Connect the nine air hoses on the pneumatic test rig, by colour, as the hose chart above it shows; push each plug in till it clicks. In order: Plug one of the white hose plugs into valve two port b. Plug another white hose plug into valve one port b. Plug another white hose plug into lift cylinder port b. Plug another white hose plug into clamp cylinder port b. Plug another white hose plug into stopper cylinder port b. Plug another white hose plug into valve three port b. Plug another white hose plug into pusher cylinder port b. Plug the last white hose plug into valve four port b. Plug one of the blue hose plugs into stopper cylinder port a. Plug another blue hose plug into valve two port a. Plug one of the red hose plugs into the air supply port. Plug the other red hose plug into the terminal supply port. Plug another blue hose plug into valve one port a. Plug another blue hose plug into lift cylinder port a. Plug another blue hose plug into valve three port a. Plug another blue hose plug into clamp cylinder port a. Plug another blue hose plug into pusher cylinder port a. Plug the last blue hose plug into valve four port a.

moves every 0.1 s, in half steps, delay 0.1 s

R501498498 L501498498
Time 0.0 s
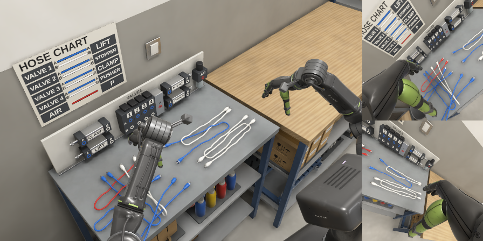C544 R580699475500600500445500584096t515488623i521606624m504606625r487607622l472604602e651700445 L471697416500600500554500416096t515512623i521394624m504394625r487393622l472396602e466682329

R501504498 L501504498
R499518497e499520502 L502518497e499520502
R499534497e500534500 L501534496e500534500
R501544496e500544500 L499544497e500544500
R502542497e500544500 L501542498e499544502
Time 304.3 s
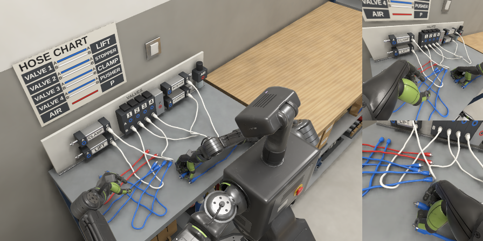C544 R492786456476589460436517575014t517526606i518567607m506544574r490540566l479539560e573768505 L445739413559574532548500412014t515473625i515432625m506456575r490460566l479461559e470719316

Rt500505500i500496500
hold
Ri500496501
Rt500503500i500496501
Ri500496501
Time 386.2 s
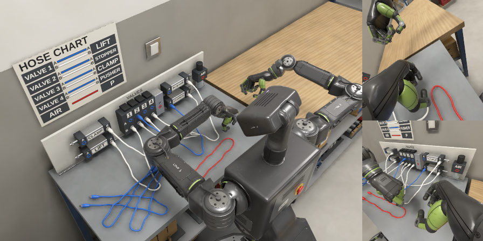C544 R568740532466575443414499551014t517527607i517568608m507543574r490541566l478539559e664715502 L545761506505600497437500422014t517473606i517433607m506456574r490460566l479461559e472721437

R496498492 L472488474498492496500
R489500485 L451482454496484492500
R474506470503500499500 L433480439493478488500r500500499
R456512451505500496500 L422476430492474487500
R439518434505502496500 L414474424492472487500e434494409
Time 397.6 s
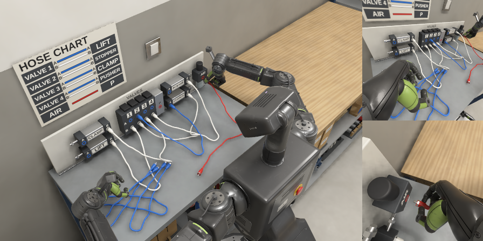C544 R522764588442581507566542563003t518534606i519558608m507545562r490543555l478542551e600721531 L445740413559574532548500412014t517474606i517433607m506456575r490460566l479461559e472713315

Rt501506498i501492495r500501500
hold
hold
hold
hold
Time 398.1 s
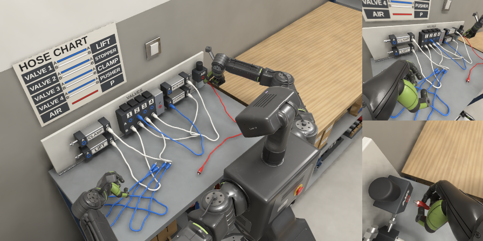C544 R522764589442581507566542563003t519533607i518558608m507545562r490543555l478542551e600721531 L445740413559574532548500412014t517474606i517433607m506456575r490460566l479461559e472713315

R501498498
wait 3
R501496503495496497500
R499496509492492494500
R497496512490492493500
R497498512491492492500
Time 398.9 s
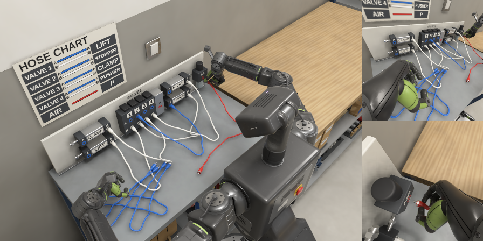C544 R522764590444583502565543563003t519533607i518558608m507545562r490543555l478542551e596720531 L445740413559574532548500412014t517474606i517433607m506456575r490460566l479461559e472713315

R497498508
R498498506
R499494504500500500500
R501492503
R502492501
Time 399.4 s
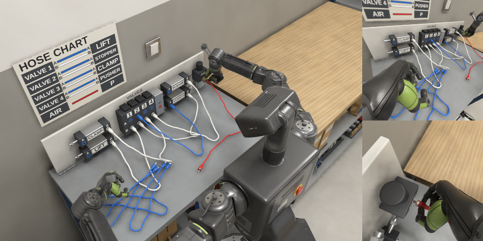C544 R521763592447584497564543564003t519533607i518558608m507545562r490543555l478542551e592719530 L445740413559574532548500412014t517474606i517433607m506456575r490460566l479461559e472713315

R500492500
R500492500
R500492500
R501492503
R501492503t500508497i502491494
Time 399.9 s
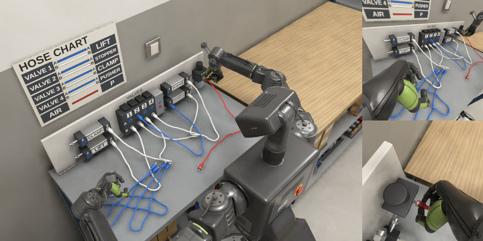C544 R520762592447585497564543564003t519533607i518558608m507545562r490543555l478542551e591718530 L445740413559574532548500412014t517474606i517433607m506456575r490460566l479461559e472713315

R501496503t500510496i502489493
Rt501511494i503488491
Rt501513493i503486490
R500498500t502515492i504485489
Rt502516491i504483488
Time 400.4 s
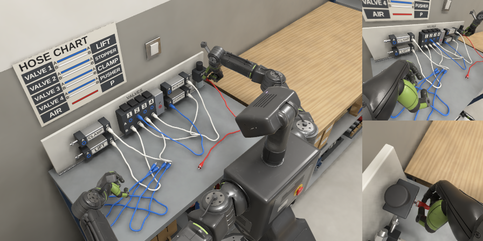C544 R520762592447585497564543564003t518534607i518558608m507545562r490543555l478542551e590718530 L445740413559574532548500412014t517474606i517433607m506456575r490460566l479461559e472713315

hold
hold
R496498502
R493498503
R491496506
